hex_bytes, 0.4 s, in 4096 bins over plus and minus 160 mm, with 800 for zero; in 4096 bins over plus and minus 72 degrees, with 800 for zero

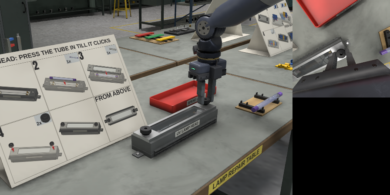R 183 392 967, 0 100 0, 84 0 55, 28. Base. Camera 1316, 0 37 93, 100 0 0

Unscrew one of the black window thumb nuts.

8008008008008007FA9D1800800800
